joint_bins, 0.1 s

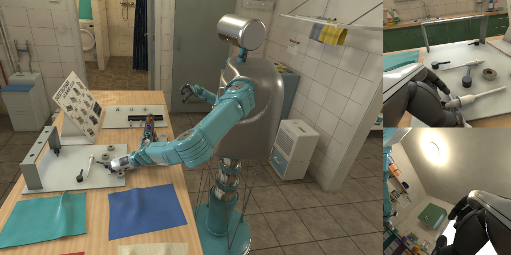R joints -13 13 23 119 121 -74 -76, 332 -189 204, 40 84 -37, 16 33 93, 22, tips 17 21 106, 17 72 108, 6 44 74. L joints 71 65 -106 105 8 -34 134, 511 299 37, 28 -48 -83, -86 -51 0, 24, tips 15 -20 124, 15 -76 125, 6 -43 74. Torso joints 391. Base. Camera 143 1079 740, 7 -87 -49, -99 -13 8

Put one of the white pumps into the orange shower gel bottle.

128 128 128 128 128 128 128 59 128 128 128 128 128 128 128 128 128 128 128 128 128 128 128 128 59 128 128 128 128 128 128 128 128 128 128 128 128 128
